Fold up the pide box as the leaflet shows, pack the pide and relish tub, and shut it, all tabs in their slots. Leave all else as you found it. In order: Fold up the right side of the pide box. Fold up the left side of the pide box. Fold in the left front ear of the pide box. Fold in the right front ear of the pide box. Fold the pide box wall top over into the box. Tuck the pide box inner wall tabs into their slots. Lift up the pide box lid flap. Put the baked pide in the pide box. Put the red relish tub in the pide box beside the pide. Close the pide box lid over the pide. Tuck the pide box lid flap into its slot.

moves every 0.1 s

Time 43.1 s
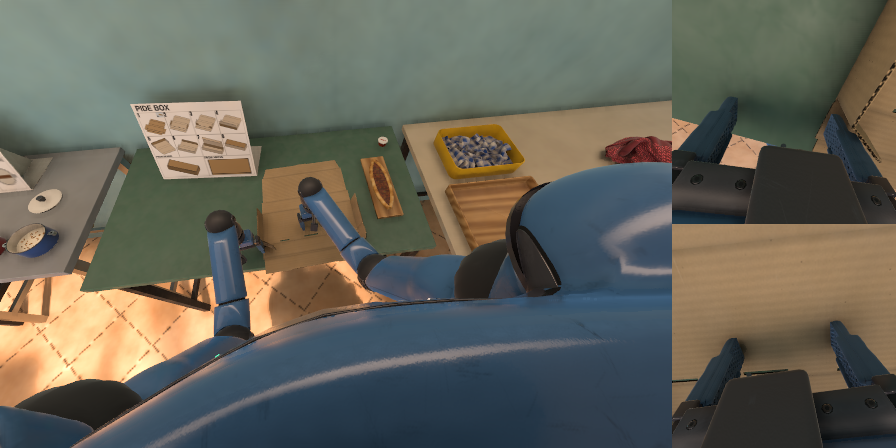C562 R482698357500600501596500529094e528643292 L421695325500600499596500529094e442649249

hold
L501500501501501500500
L503500501504503501500
L505500500505504501500
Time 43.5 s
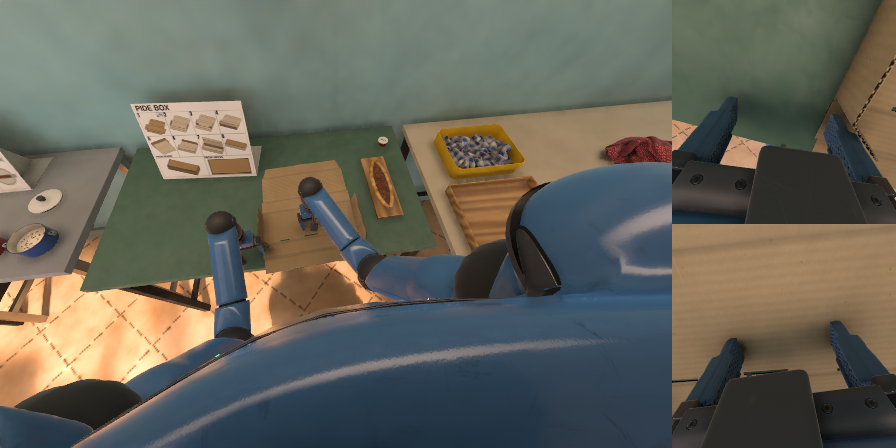C562 R482698357500600501596500529094e528643292 L422695324499600502596500527094e442649247

L505501500505505501500
L505501499506505501500
L504501499505503501500
L504501499504501501500
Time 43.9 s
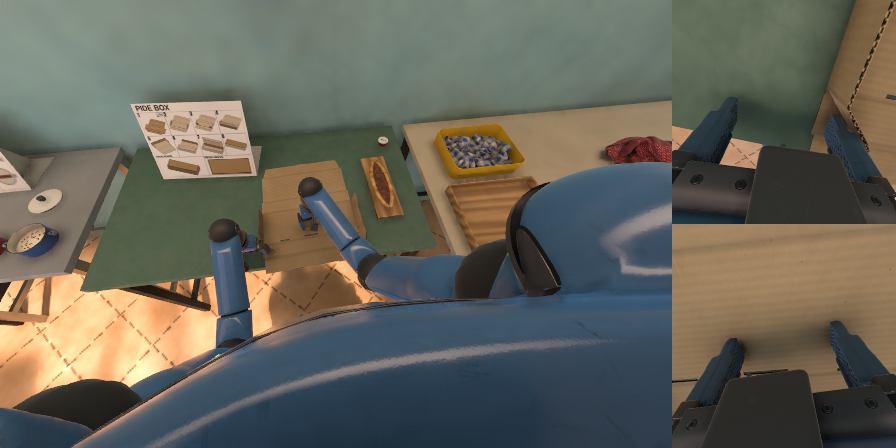C562 R482698357500600501596500529094e528643292 L424695324498599510598500521094e444650241

L505501499504501501500
L505502499504500500500
L504501499504500500500
L504501499504500501500
